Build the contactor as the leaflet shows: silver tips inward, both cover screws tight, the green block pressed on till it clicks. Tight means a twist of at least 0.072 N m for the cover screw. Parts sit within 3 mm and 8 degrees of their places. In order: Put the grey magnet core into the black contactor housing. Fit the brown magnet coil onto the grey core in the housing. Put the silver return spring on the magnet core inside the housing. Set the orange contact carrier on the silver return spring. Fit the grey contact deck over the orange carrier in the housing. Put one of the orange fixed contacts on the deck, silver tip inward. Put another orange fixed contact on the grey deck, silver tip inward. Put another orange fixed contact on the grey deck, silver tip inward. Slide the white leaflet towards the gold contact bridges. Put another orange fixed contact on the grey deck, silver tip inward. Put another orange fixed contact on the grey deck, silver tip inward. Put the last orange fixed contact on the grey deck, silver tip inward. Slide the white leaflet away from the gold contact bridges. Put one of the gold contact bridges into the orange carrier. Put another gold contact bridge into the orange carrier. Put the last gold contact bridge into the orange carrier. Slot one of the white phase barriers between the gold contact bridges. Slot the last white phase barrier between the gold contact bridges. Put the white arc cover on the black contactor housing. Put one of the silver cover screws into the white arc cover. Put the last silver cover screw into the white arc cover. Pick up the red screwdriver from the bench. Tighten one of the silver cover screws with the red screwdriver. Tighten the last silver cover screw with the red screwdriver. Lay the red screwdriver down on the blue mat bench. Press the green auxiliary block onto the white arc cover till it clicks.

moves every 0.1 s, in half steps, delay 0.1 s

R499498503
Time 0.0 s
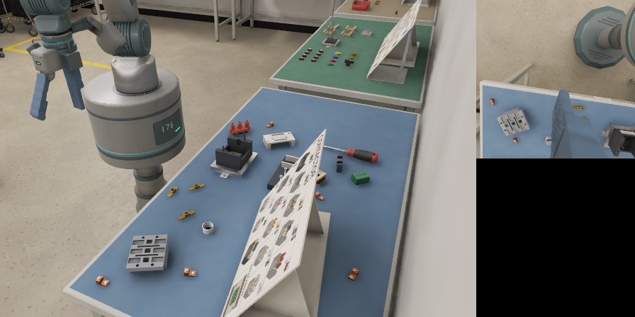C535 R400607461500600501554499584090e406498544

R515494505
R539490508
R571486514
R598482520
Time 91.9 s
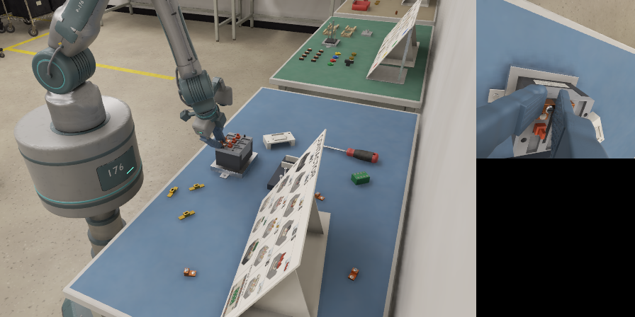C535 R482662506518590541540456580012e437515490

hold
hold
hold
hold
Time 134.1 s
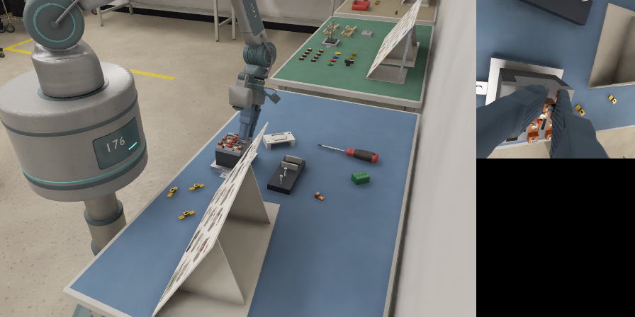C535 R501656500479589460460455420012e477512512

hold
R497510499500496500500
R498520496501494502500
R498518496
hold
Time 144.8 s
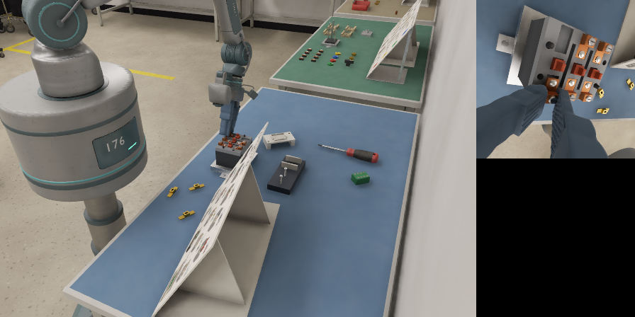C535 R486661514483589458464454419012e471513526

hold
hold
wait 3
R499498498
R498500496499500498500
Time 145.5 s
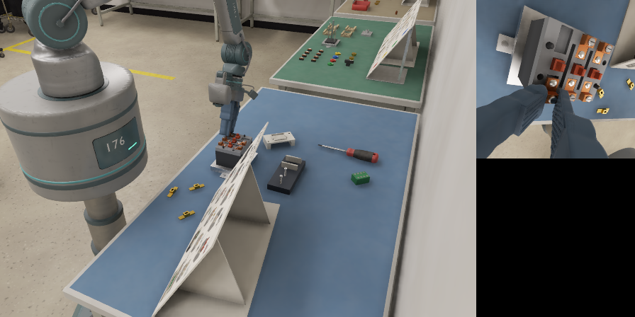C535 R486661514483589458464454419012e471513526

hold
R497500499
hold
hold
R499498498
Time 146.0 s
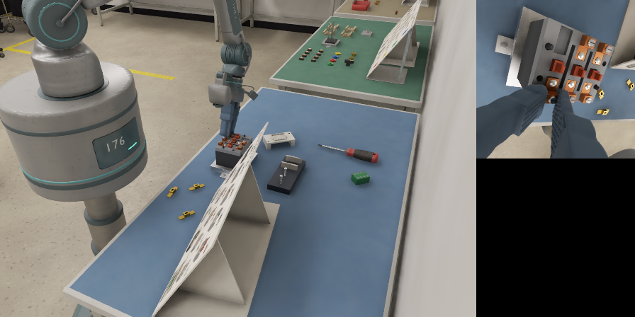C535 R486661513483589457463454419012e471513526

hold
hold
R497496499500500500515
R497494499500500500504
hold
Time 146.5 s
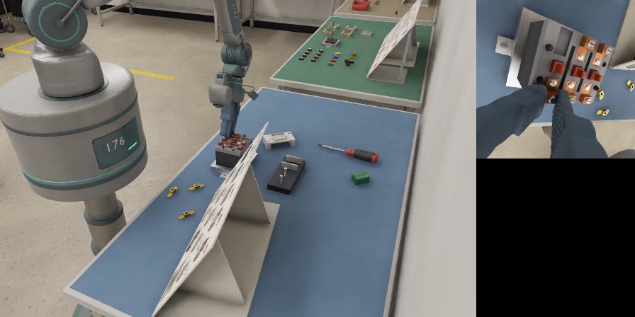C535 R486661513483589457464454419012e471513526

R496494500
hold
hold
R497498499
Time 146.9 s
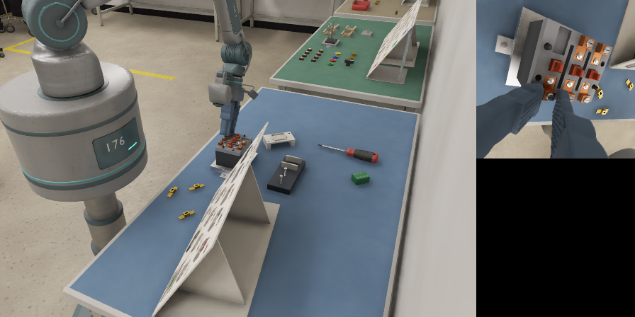C535 R486660513483589457464454419016e471513526

hold
hold
R497490499
R497484499
R497474499
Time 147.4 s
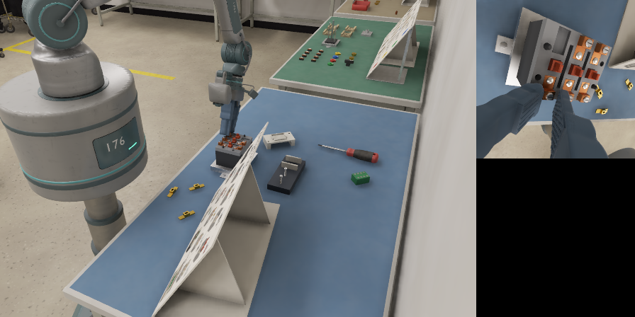C535 R486660513483589457464454419016e471512526

R497464497
R501442493500504500500
R504426483500510500503
R510424469500534500500
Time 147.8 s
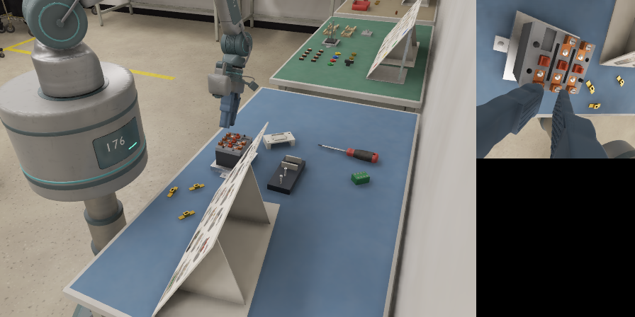C535 R486653513483589457463454419016e468506524

R514434454500556500500
R520444445500570500500
R521448443500572500500
R520448443501572501500
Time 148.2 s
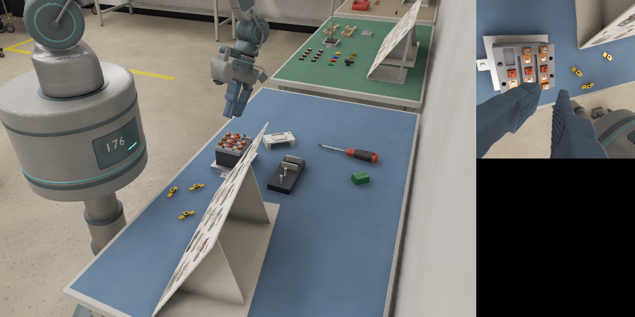C535 R490638503468589468434455440019e468497511

R520448441502572501500
R523448441500572500500
R522448442500572500500
R524448443501570498500
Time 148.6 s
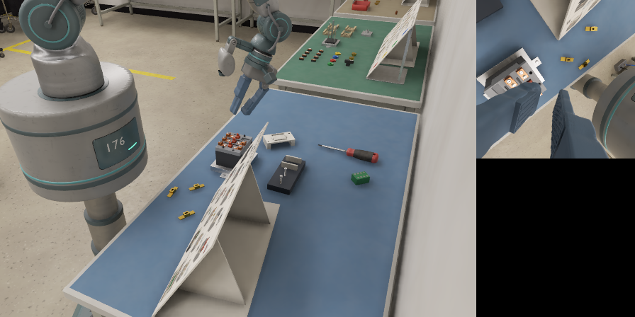C535 R494629493457589485415455474019e470492493

R525448441500570498500
R525448443500570500500
R526448442500572500500
R525454442500572500500
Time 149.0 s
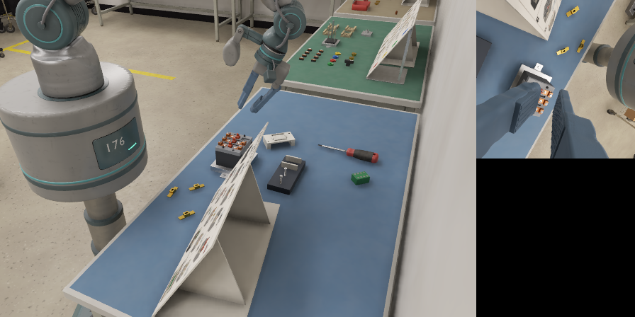C535 R501618480457590510414456524019e467488478

R528456440499570498500
R528462439500570500500
R529466438502570499500
R529472436500572497500
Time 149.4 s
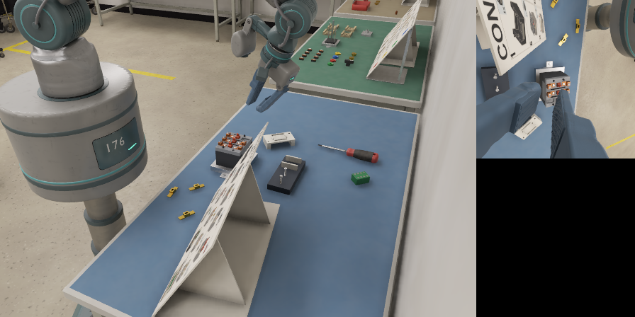C535 R506611470466590527432456559019e463484465

R531476433499572499500
R532482432498570499500
R534488430501570498500
R534492425499572497500
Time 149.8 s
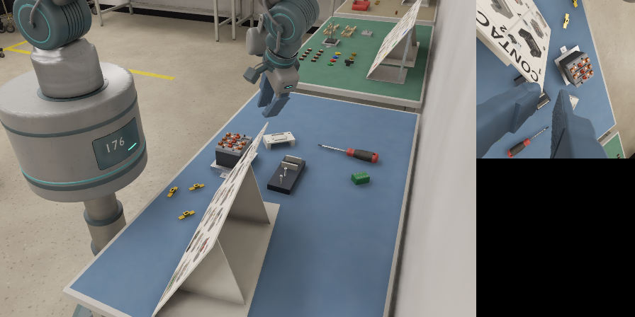C535 R514606455486590541474457586019e458483455

R532496423499572498500
R534502423498570498500
R534508421500570498500
R536514418500572498500
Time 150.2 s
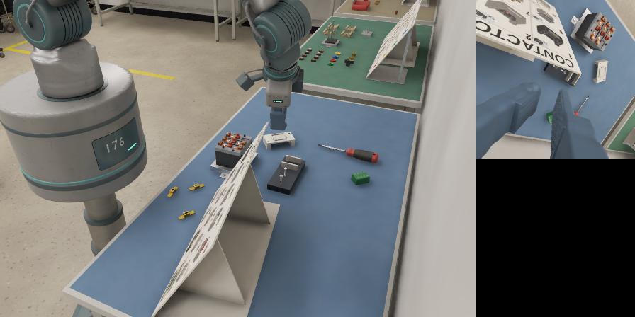C535 R521606439508590542519457588019e455483446

R537518417498572499500
R534520418497572499500
R535518417497570499500
R533518416497572500500
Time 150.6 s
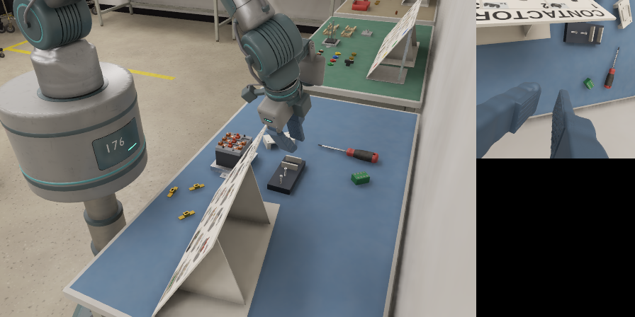C535 R529610422527590533560457568019e454485439

R534518418499572499500
R534518417498572499500
R533518415498570499500
R532520416496570500500
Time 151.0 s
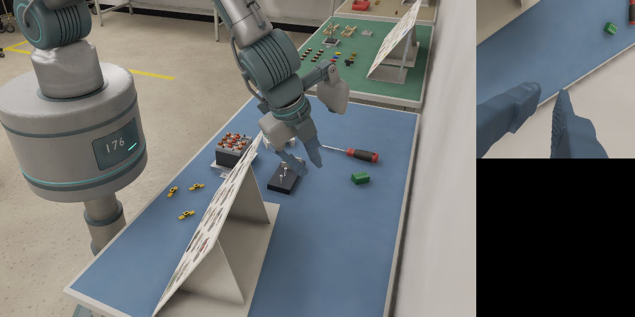C535 R536614405539591516586458530019e455489435

R533518416496572499500
R531518418498572500500
R530518419498572500500
R530520423498568500500
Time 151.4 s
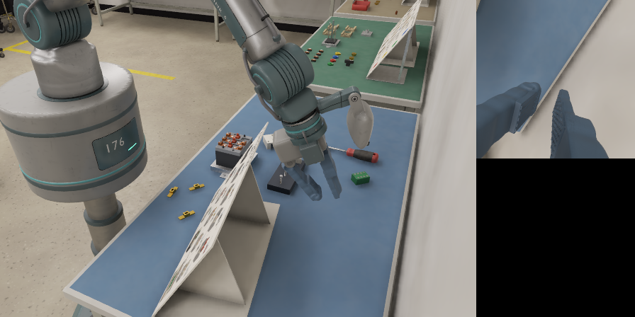C535 R543619387540591495590459485019e458495432

R528522428498566499500
R524528436497566499500
R522536445496566500500
R520554451497550502500
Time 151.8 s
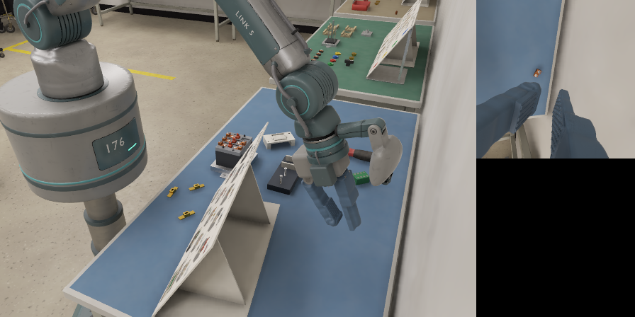C535 R547624373535592479576460449019e464504429

R521576454497526500500
R517596463497508500500
R514606477
R511610488
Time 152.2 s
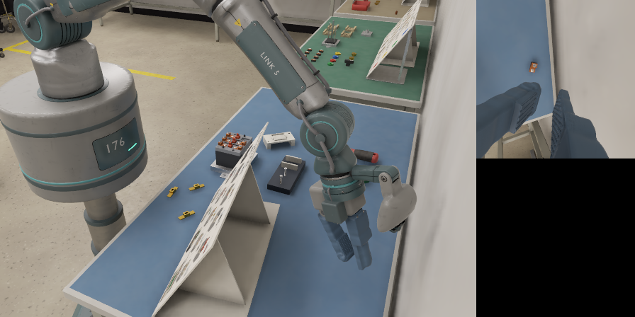C535 R552641363528592471562460433019e471520425

R508612494
R508604494
R507594496
R507574496
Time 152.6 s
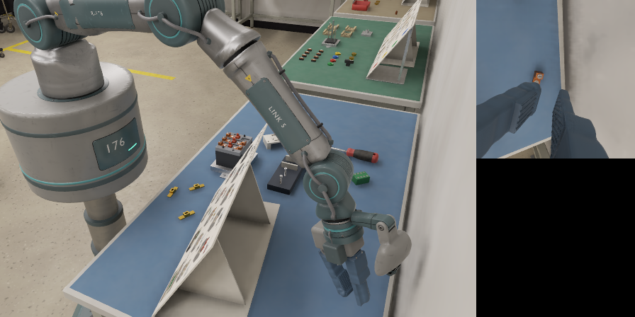C535 R555663361528592471562460433019e476540422

R506556497
R506540497
R504536496
R503524497
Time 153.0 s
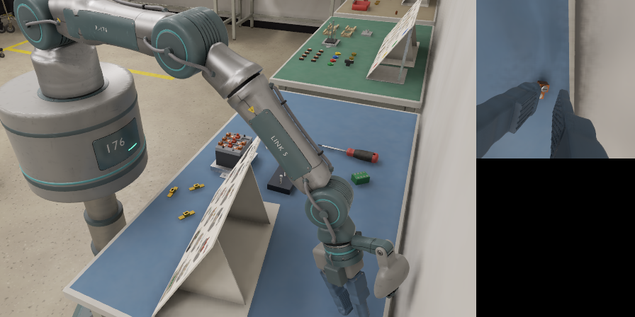C535 R556673359528591471563460433019e477554421

R500510500
hold
hold
hold
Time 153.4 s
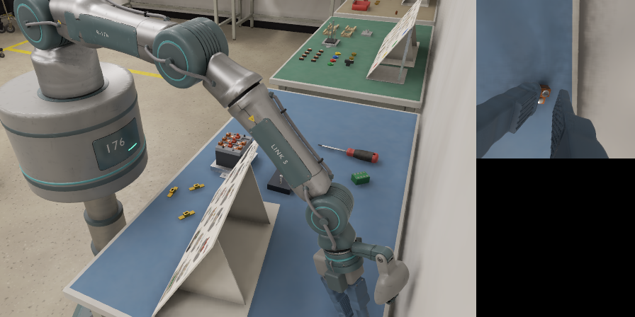C535 R557677359528591470563459434019e476559421

hold
hold
R497498503
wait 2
R499496504
hold
R497496503
R497498503
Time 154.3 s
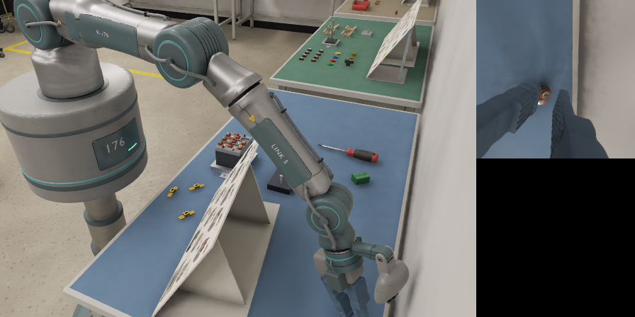C535 R557677359528591470563459434019e477559421

R499500510
R500502517500498500500
R502504513
R500508506
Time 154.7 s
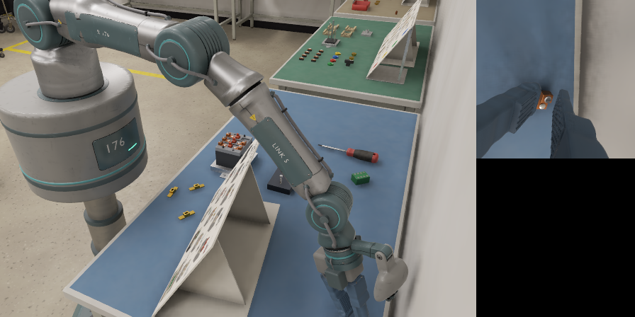C535 R557678361528591470563459434019e477559422

R500510500
R500508500
R500506497
R499508499
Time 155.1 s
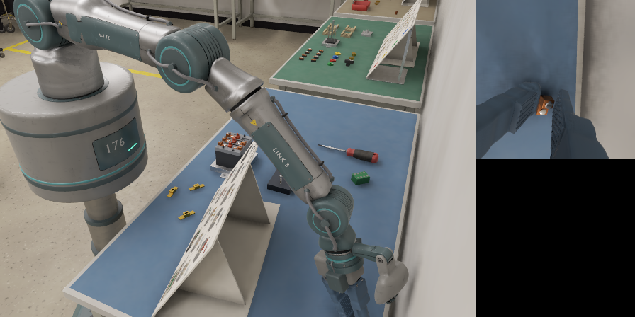C535 R558680361528591471563459434019e477562422

R499508499
R499508501
hold
hold
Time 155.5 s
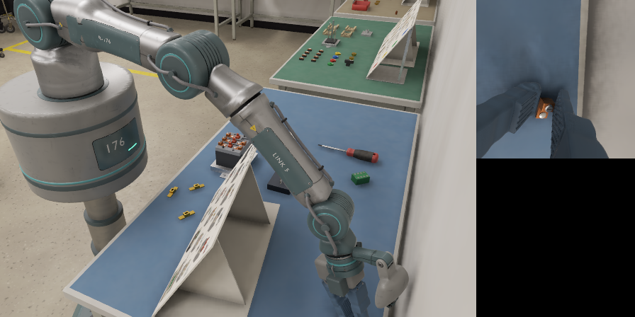C535 R558682360528591471563459434019e477565422

hold
R496498501
R496498501501500499491
hold
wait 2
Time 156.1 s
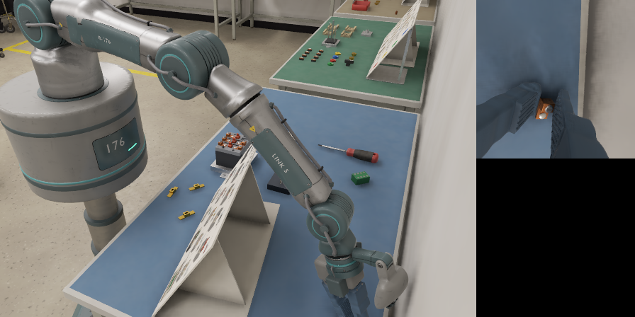C535 R558682360528591471563460434016e477565422

R496496501500500500496
hold
hold
R499496501
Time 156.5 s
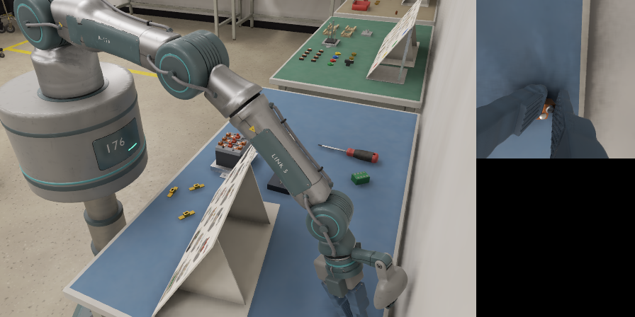C535 R558682360528592471563460434012e477565422

hold
hold
hold
R494480506
R490460510
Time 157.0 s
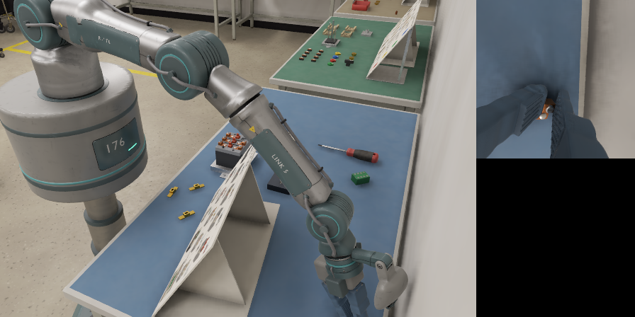C535 R558682360528592471563460434012e477565422

R489444512
R486438512
R486424512
R487404513
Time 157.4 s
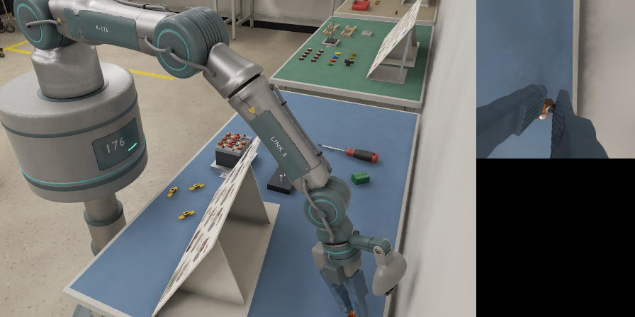C535 R556673362529591471563459434012e477552422

R485384516
R483368517
R481362520
R479366527500498503500
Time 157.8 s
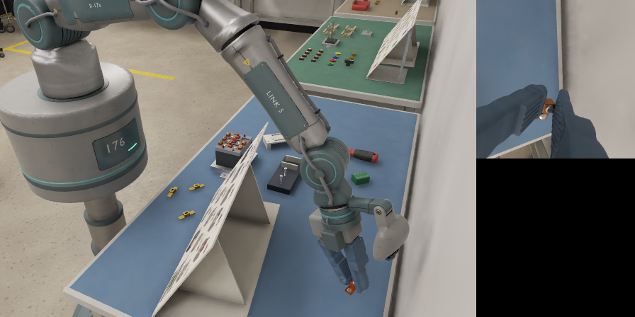C535 R553652365529591471563459434012e474530424

R478386540499484501500
R477408553499470501500
R477434557500454500500
R480452556501442502500
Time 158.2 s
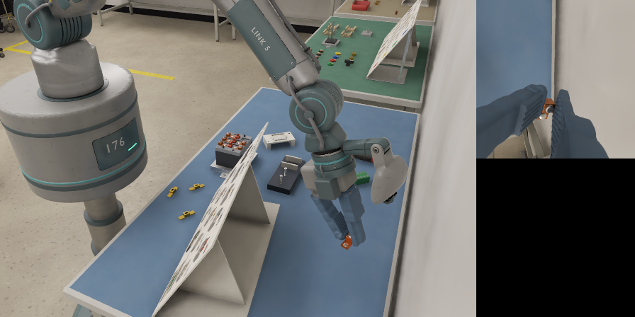C535 R549629372532591473570458441012e468508430

R479466557501436502500
R478472563503434501500
R475474571502430499500
R472474577502428499500
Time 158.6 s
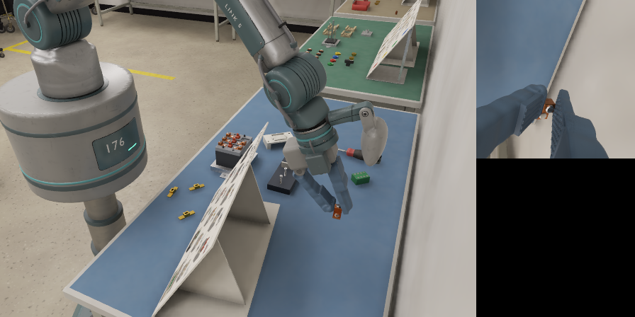C535 R545621384539591488588459475012e461498432

R472474579502426500500
R471476581502424500500
R470476582502424500500
R469474581502424500500
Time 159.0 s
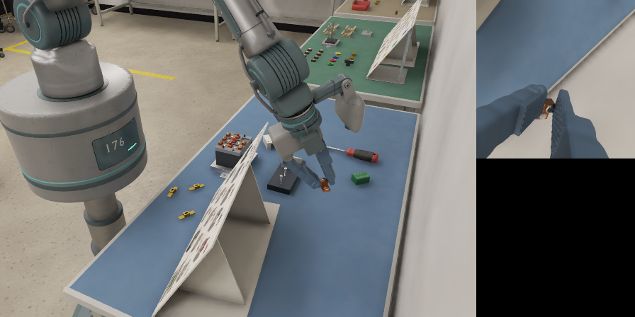C535 R540616399541591509589458521012e457492433

R468474580502426501500
R467476580502426501500
R467476582502424501500
R467474581503424500500
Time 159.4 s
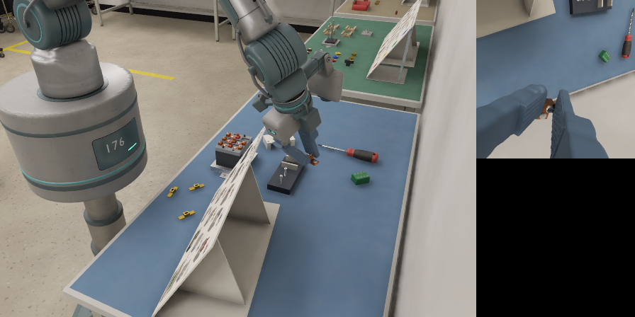C535 R534612415531591528567458562012e455488436

R466474578503424500500
R464474577503424501500
R465476576502424504500
R465478576501426504500
